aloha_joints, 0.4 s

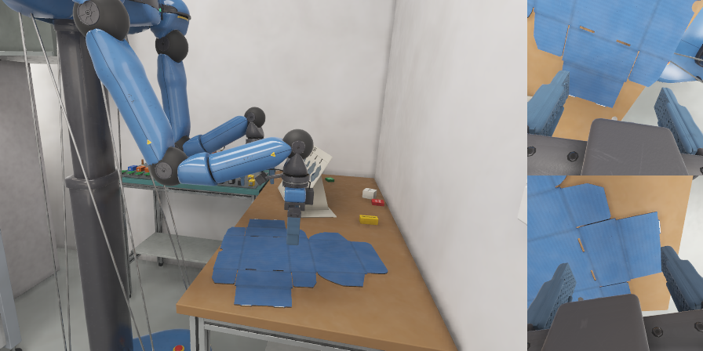R joints -2 17 92 0 -109 1, 535 -205 166, 0 0 -100, 0 -100 0, 94. L joints -11 -2 122 7 -114 -63, 408 123 202, 8 -13 -99, -98 -21 -5, 94. Torso joints 845. Base. Camera 515 -963 507, -8 96 -25, 100 9 3
[-0.200, -0.039, 2.137, 0.127, -1.988, -1.106, 1.00, -0.026, 0.297, 1.602, -0.003, -1.897, 0.026, 1.00, 0.845, 0.000, 0.000, 0.000]

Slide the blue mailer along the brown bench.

[-0.199, -0.041, 2.138, 0.127, -1.988, -1.107, 1.00, -0.058, 0.289, 1.614, -0.002, -1.901, 0.057, 1.00, 0.845, 0.003, -0.013, -0.001]
